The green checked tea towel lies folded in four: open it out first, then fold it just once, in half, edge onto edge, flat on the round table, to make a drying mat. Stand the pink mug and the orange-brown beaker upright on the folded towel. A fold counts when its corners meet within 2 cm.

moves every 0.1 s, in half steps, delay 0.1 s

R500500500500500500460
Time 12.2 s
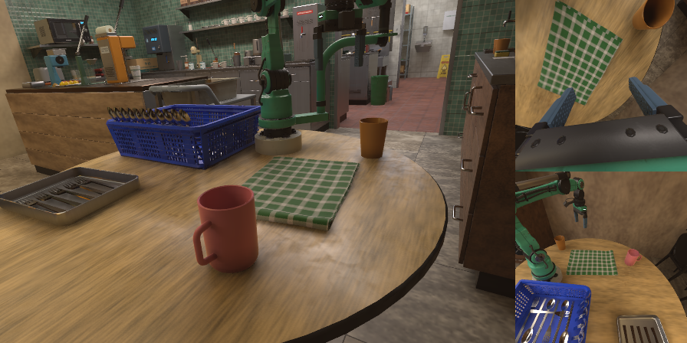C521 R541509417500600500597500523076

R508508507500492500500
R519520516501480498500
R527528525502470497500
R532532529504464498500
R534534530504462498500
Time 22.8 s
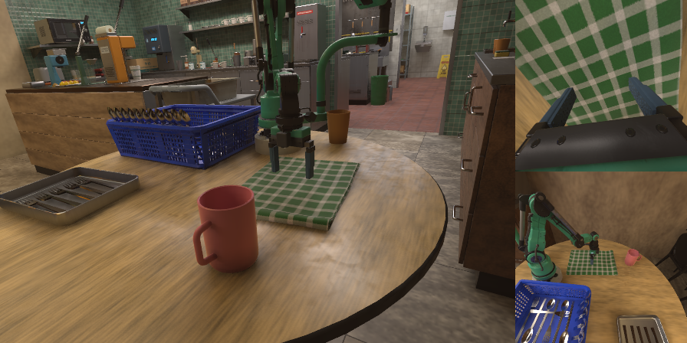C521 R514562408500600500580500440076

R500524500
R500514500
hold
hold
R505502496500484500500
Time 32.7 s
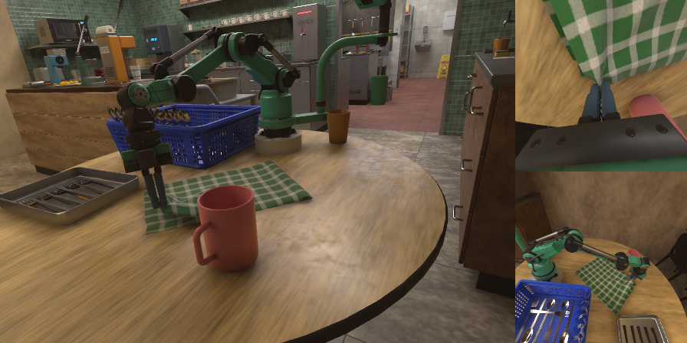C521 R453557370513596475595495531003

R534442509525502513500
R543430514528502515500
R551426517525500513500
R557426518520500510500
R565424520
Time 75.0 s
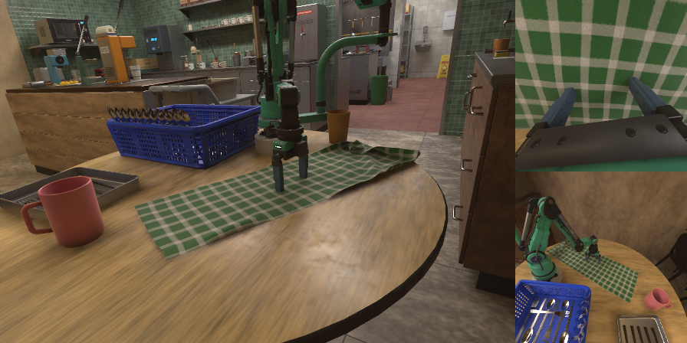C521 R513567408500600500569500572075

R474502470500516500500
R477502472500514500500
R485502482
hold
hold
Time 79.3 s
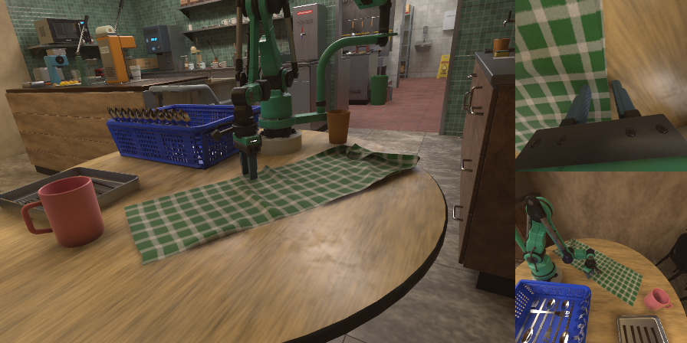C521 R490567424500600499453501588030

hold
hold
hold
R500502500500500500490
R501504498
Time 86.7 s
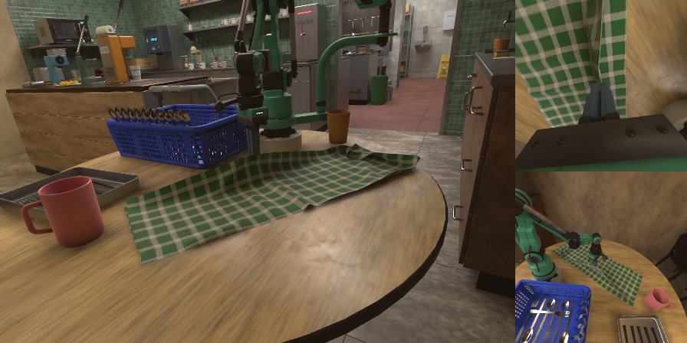C521 R495548414500600500453500588002

R537444422
R541450417
R544462412
R546472408
R547484407
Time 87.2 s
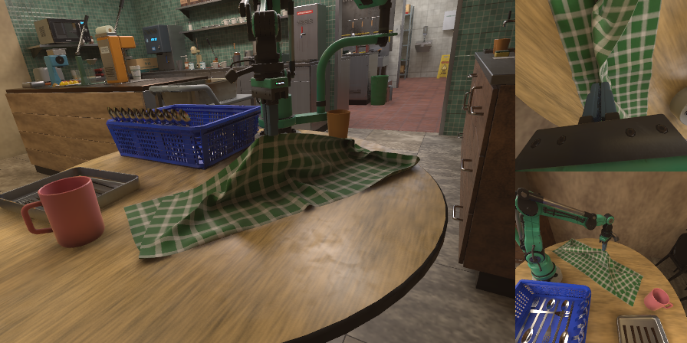C521 R505534393499600500453499588002

R547494407497500498500
R548506405488500497500
R547514402479500497500
R547524402474500496500
R545534406473500498500
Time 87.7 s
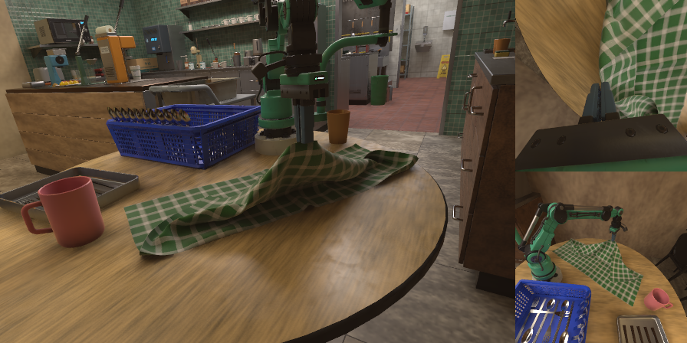C521 R518533368501600493453506588002

R543544414470500496500
R540552419466500494500
R536560424463500492500
R532564431462500493500
R528560442466500494500
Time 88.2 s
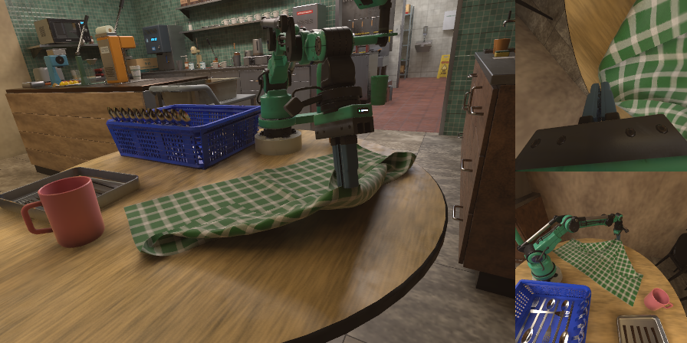C521 R529545346505594467454532583002

R523554451468500495500
R519546460471500494500
R517542468473500495500
R514536473475500494500
R511528478480498495500
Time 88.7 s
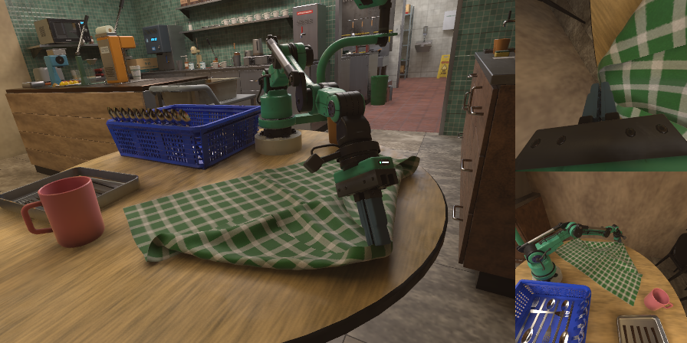C521 R535559334509581442456556570002

R506518487488498497500
hold
R500500500
hold
hold
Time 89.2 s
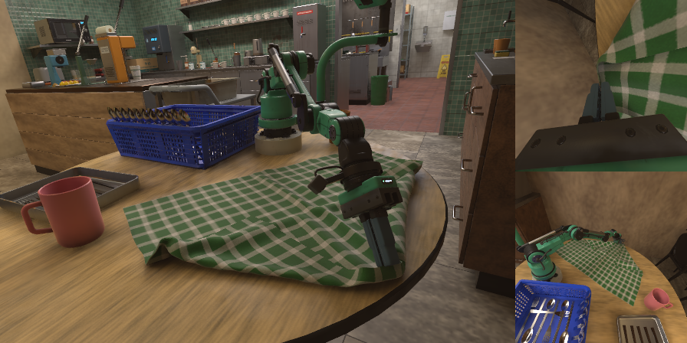C521 R536563331512575434457563564002

hold
R500500500500500500520
hold
hold
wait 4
R498482508
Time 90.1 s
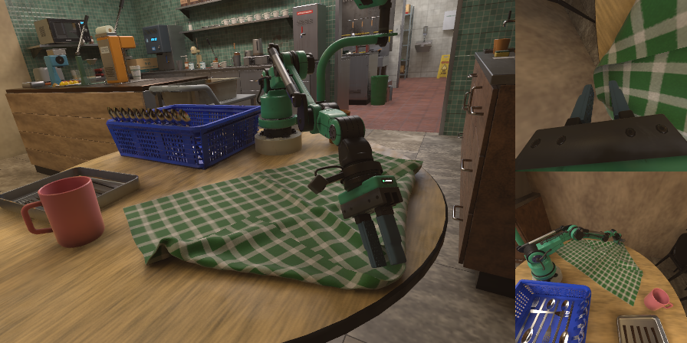C521 R536563331512575434457563564022

R496462519
R489456526501504498500
R484460530504508498508
R479472527510516495500
R476484525515524490500
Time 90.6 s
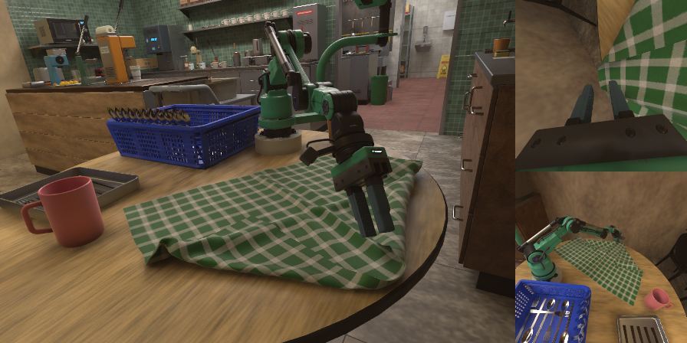C521 R534554337510576435460563567024

R471492525516528489500
R468496525518528490500
R467498527519530488500
R468498525518530490500
R467498527518530490500
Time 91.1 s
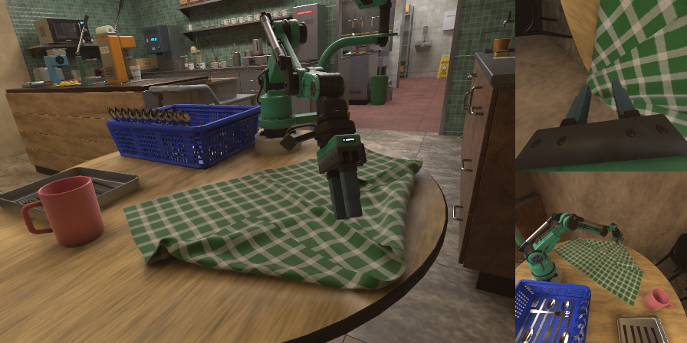C521 R527552343504584445483554582030

R467498527519530488500
R469498528519530488500
R470498526518528490500
R467500527518530490500
R470502526519530488500
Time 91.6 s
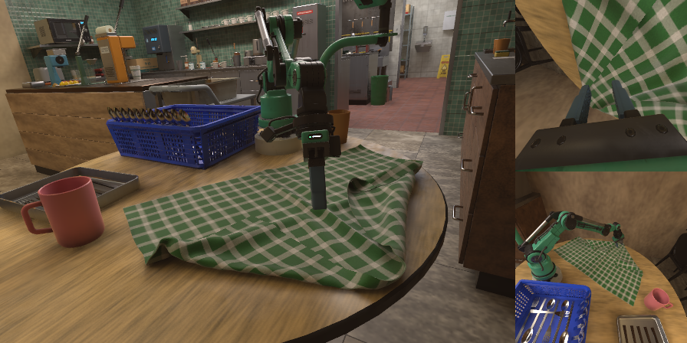C521 R518551350499591460512540591030

R470502526519530488500
R470504526518530490500
R466506529517530491500
R462508528516532493500
R461510530516532496500
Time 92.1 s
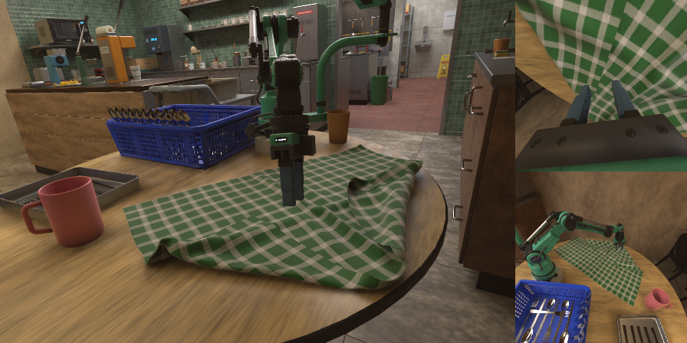C521 R509552358500597476543521588030

R461512530515532498500
R459516529514534497500
R459518529515534495500
R459518529515534495500
R462516528516532496500
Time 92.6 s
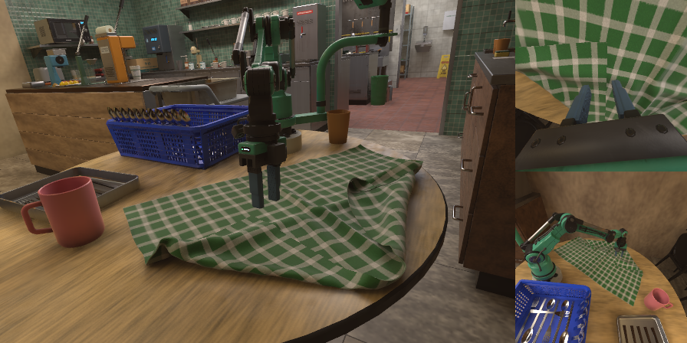C521 R498556366498600490568508573030

R464516525514530497500
R470514522511524497500
R483508513508514498500
R492502505503506499500
hold
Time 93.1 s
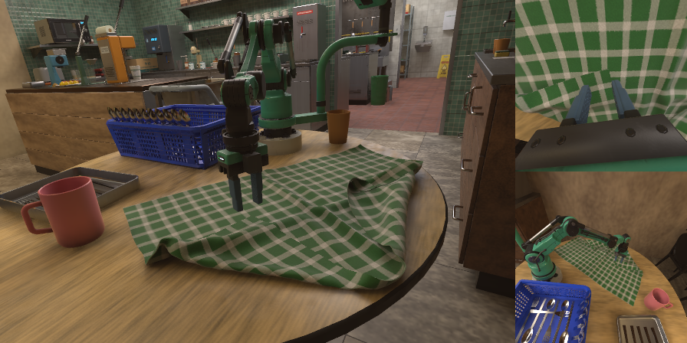C521 R491559371500600500582500558030

hold
R502514501500496500500
R502528501500492500500
R502530501500492500500
R499528502500494500500
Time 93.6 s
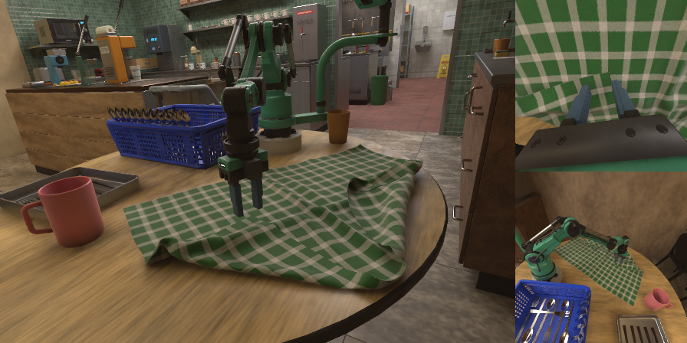C521 R491563371500600500580500560030

R499524502
R500520500
hold
R500504500
hold
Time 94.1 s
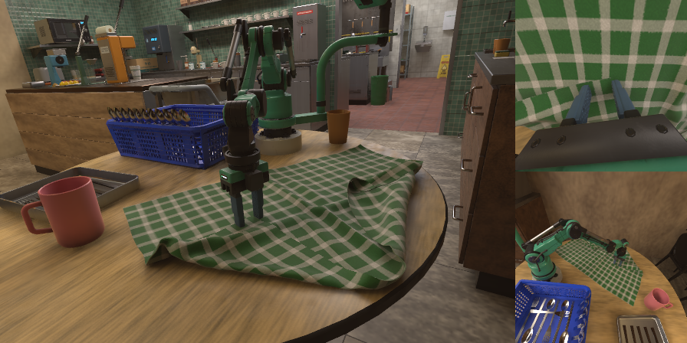C521 R491567371500600500579500562030

R500504500500500500490
hold
hold
hold
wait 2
R499504497500500500490
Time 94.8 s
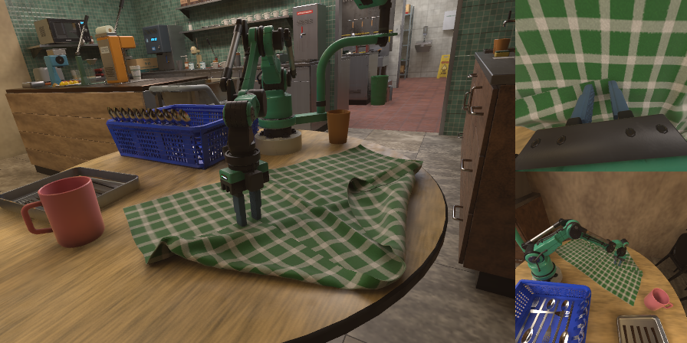C521 R491567371500600500579500562021

hold
R498504499500500500496
R497504498
R497504498500500500495
hold
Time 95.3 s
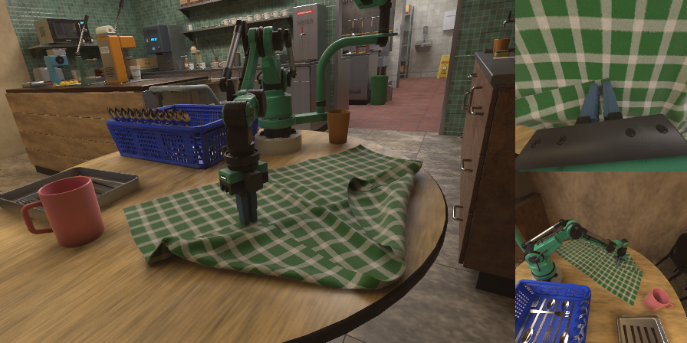C521 R491567371500600500579500562000

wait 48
R497494498
R491480495
R491470492
R491466492
R493472496
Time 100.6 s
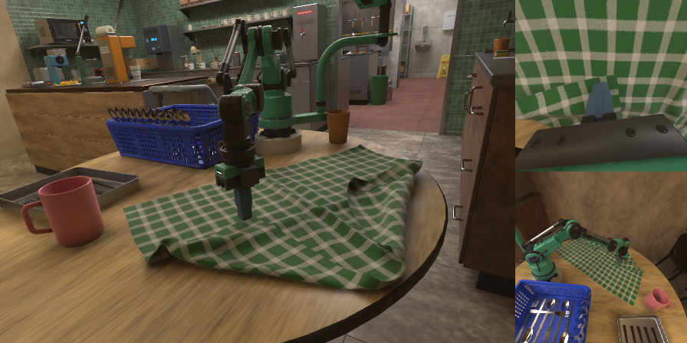C521 R489564370500600500579500562000

R497486498
hold
hold
hold
R512504507500500500532
R523510512
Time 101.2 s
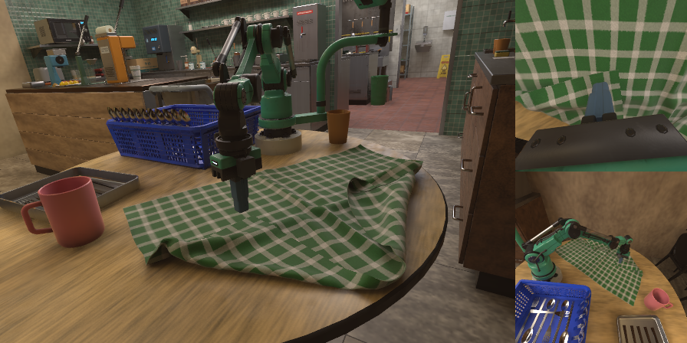C521 R488560369500600500579500562000

R522522511499500502500
R513532506
R505532503
R502524501
R500514500
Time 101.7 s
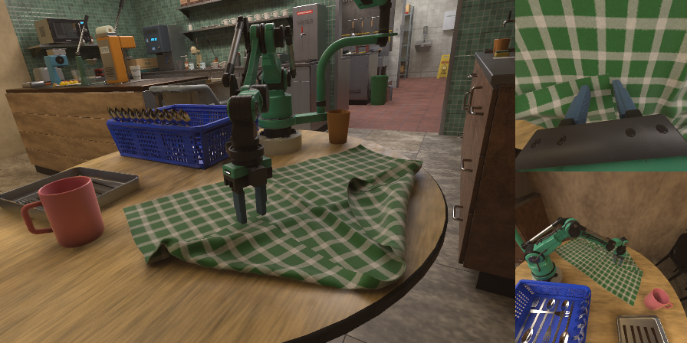C521 R492566371499600499579501561032

hold
hold
R500504500500500500490
R498504499
hold
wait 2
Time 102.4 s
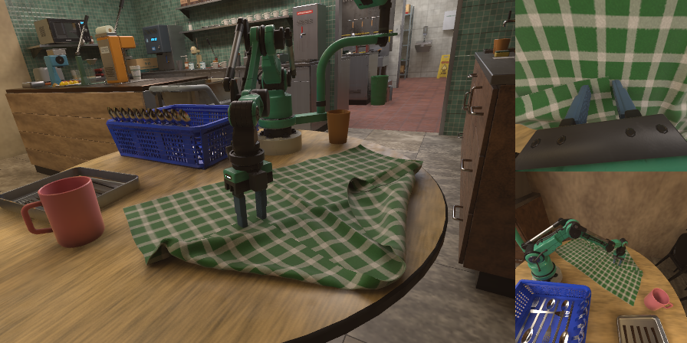C521 R492567371499600499579502561023

hold
R500504500501500498490
hold
R497504498500500500492
hold
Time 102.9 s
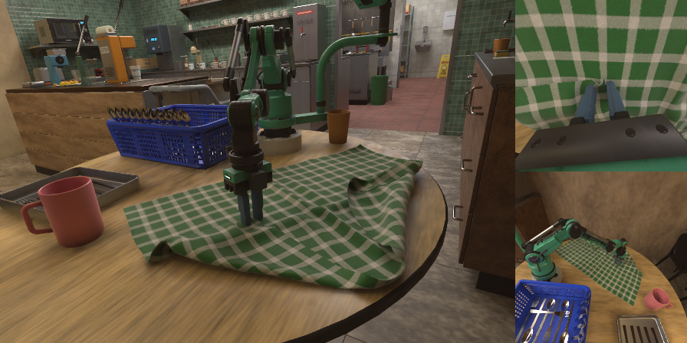C521 R492567371499600499579501562011

R495506497500500500495
R497506498500500500495
R497504498500500500495
R493490496500500500495
R490476494
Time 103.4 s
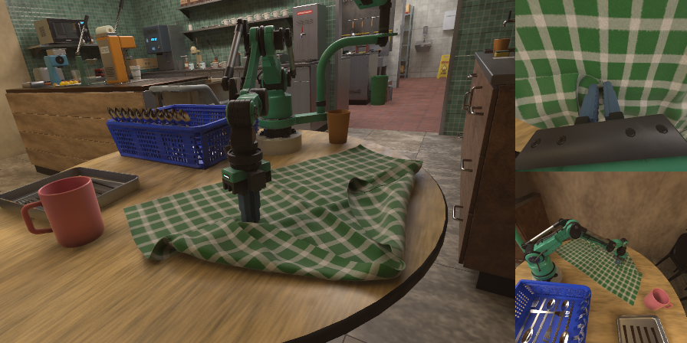C521 R492567370499600499579501562007

R491470492
R492470493
R495480497
hold
hold
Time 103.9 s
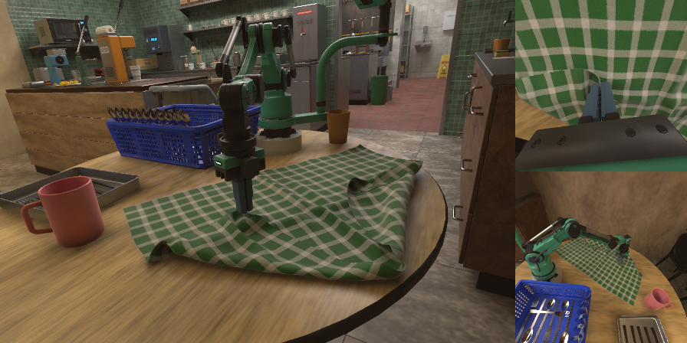C521 R490560369499600499579501562002

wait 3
R497480493500496500500
R494458487500492500500
R491442480500488500500
R488436477497482501500
R485440470489478503500
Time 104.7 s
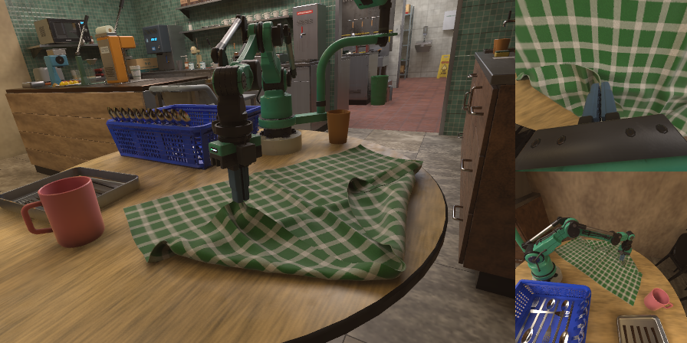C521 R489553367499600499575501566002

R484448465482472506500
R484460460480472506500
R484468460479472508500
R484478460478472510500
R488486462477474512500
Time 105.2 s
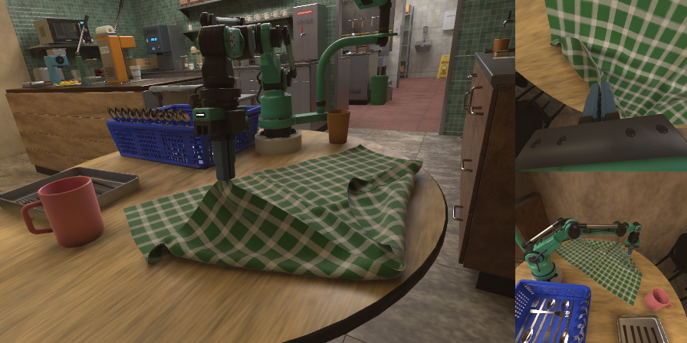C521 R485540357496599485558515580002

R489490463476474513500
R489492463476474513500
R489496461477474514500
R490500462479476515500
R493506461478476517500
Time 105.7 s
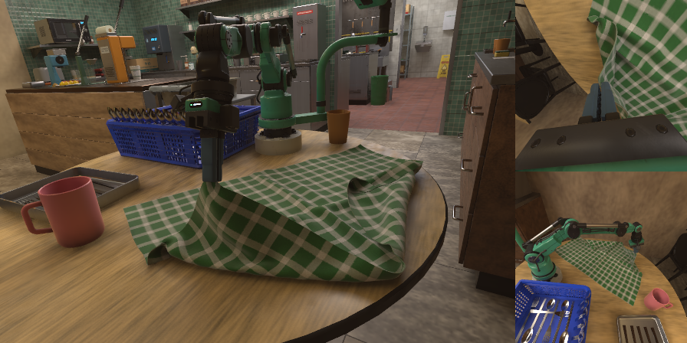C521 R481538347491592463534538586002

R493510461477476519500
R492512463479476520500
R495516462479476520500
R495522462479478520500
R497528463479480520500
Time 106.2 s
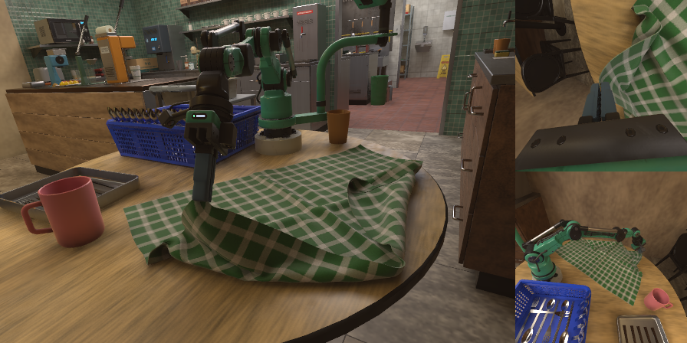C521 R480540337487581443507558581002

R497536463478482522500
R498542461478482522500
R499546462476484521500
R499544467473486518500
R499538474473492514500
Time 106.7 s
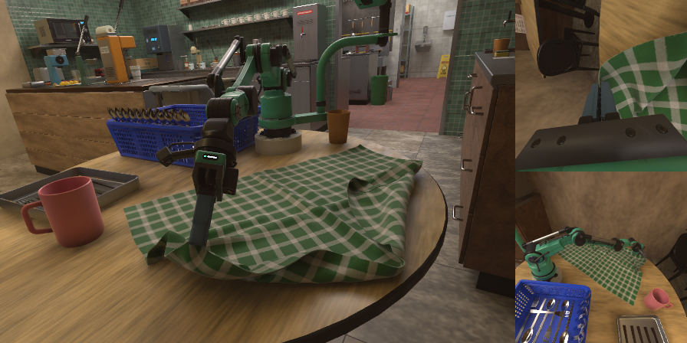C521 R479549328484567427484571569002

R499532478476496509500
R501520487485498505500
hold
hold
hold
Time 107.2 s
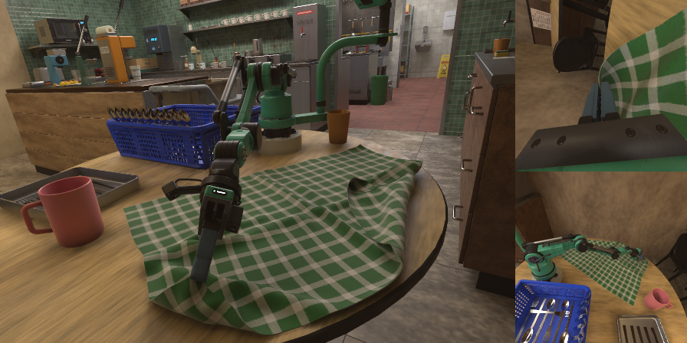C521 R479557322483550415473580553002

hold
R499500502498500499524
hold
R500500500500500500500
hold
hold
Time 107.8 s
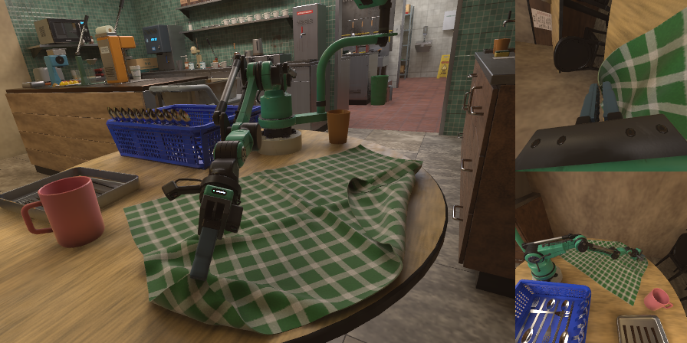C521 R479557323483550415473581553017

hold
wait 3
R503484514
R508468530
R514464539503504495500
R519468542508508491504
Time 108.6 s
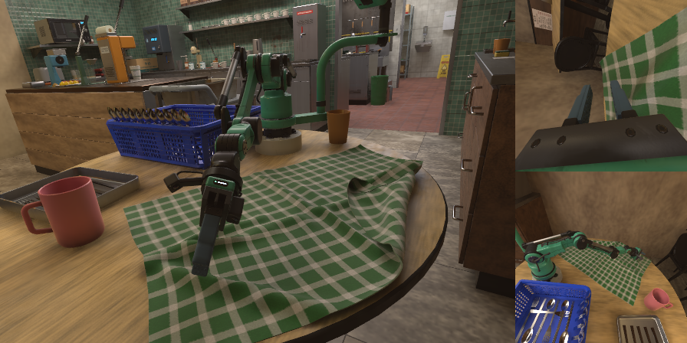C521 R480554325483550415473581553026

R525480541512514484500
R528490538515520479500
R530496535517522475500
R532498536517522475500
R532498536518524474500
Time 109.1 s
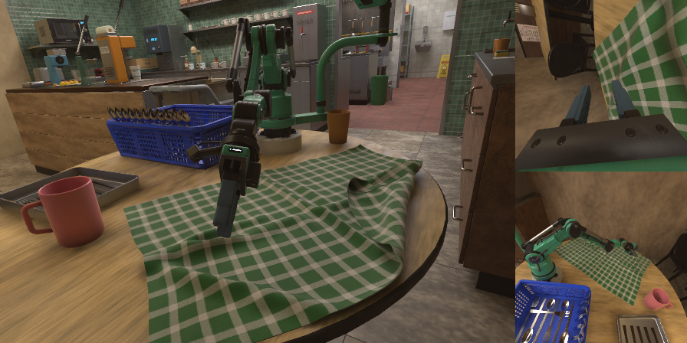C521 R486549336481562424494577564030

R534498537518524474500
R534498537520522475500
R534498537519522476500
R536498538518524474500
R534500537518522474500
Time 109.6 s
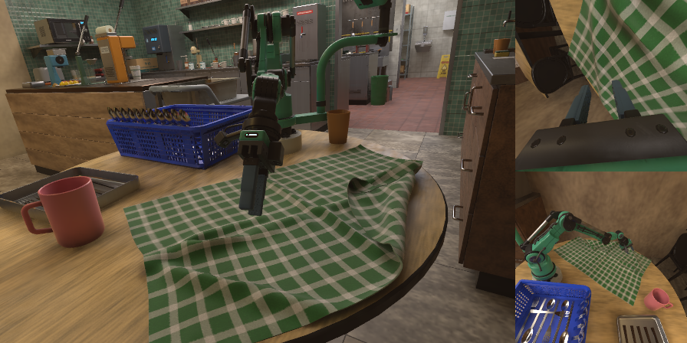C521 R495548346482578440525563574030

R534500537517522475500
R537500536517522475500
R537500536518524474500
R537502536518524474500
R535502535517524475500
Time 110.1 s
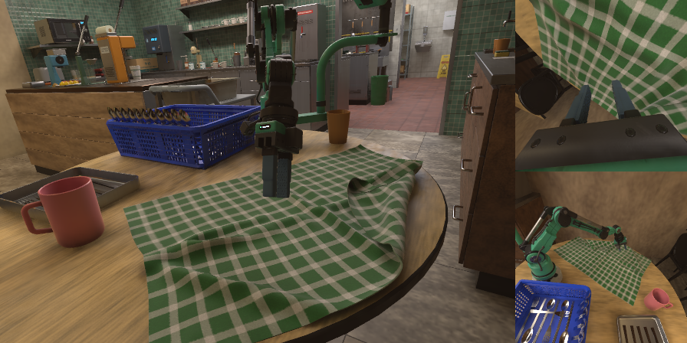C521 R504548355491589456553542574030

R537502536517524480500
R538504537515528486500
R537506539513532489500
R537506539512536491500
R538506537513536494500
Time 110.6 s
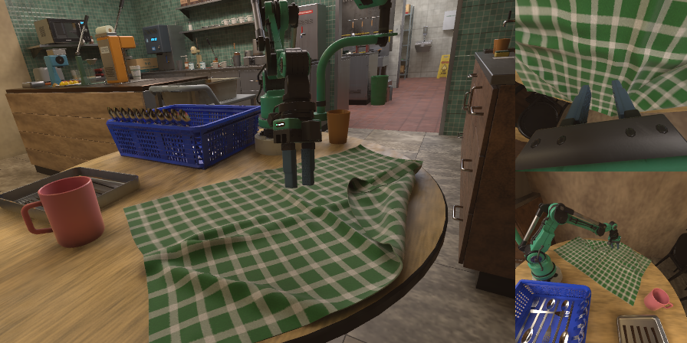C521 R514549365497595470576521562030

R540508538513536494500
R540510538513536494500
R540512538511536493500
R542512539514536492500
R540512538514534492500
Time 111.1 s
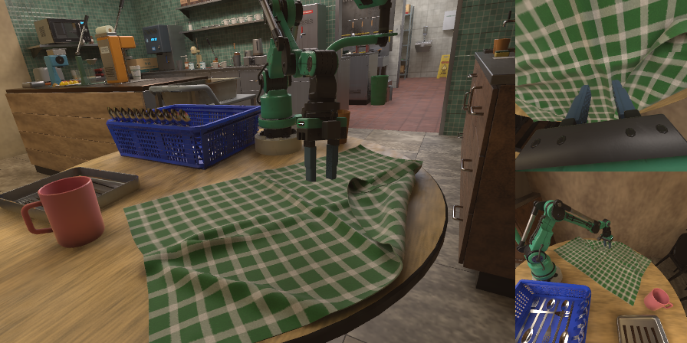C521 R525551375495598483593511535030

R540512538513536494500
R540512538511536493500
R541510536511536493500
R538510534511532493500
R532508529510526495500
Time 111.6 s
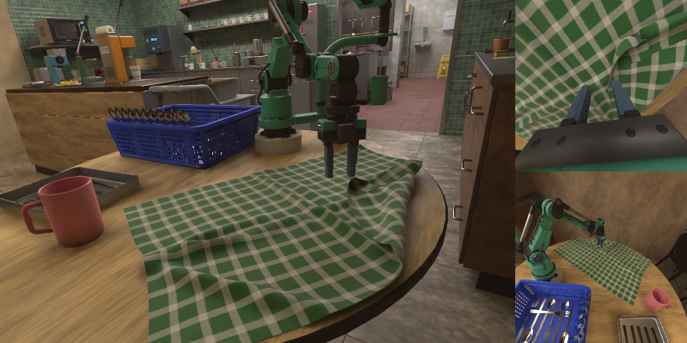C521 R534554384497600494600503508030

R519504516507516497500
hold
hold
R500500500
R502502501500498500500
R514504504500488500500
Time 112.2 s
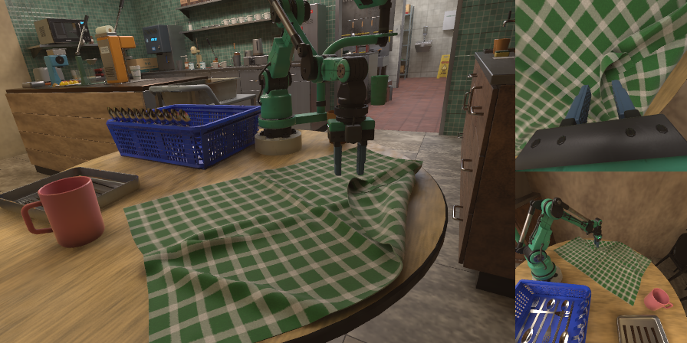C521 R540556389500600500600500492030

R528508508500478500500
R540512510500470500500
R542514511500468500500
R538512511499470502500
R532508510499474502500
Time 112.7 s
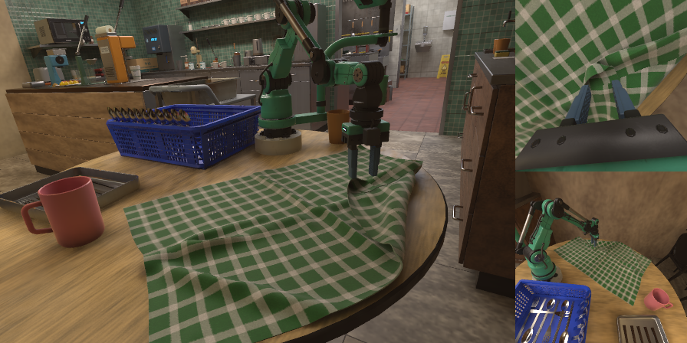C521 R548558392500600500599500514030

R519504504
hold
hold
R500500500
R500502500500498500500
R500514500
